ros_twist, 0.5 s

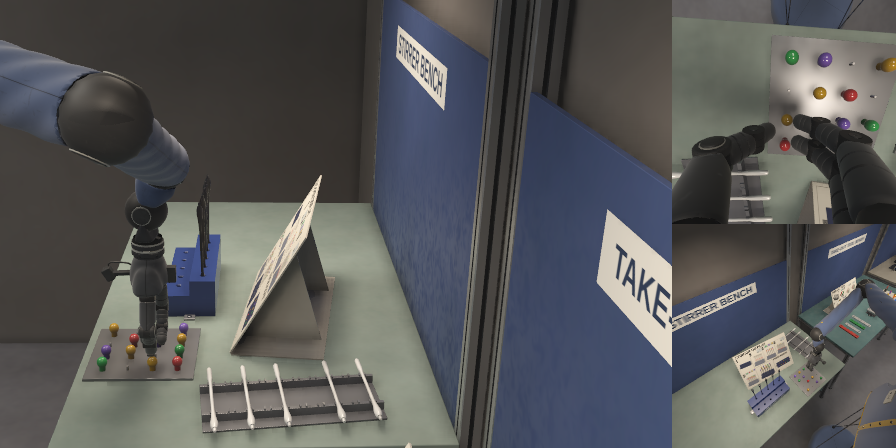R 518 -311 74, 0 0 -100, 29 96 0, 21, tips 0 -23 177, 15 21 178, -15 21 178. Base. Camera 267 -1819 866, 36 87 -34, 93 -37 3

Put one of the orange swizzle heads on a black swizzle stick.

twist: {linear: {x: -0.001, y: 0.004, z: -0.067}, angular: {x: 0.00, y: 0.00, z: 0.00}}
gripper: {position: 0.019}
thumb: {thumb_x: 0.000, thumb_y: 0.003, thumb_z: 0.000}
index: {index_x: 0.000, index_y: -0.004, index_z: 0.000}
middle: {middle_x: 0.000, middle_y: -0.004, middle_z: 0.000}
cmd_vel: {linear: {x: 0.000, y: 0.000}, angular: {z: 0.000}}
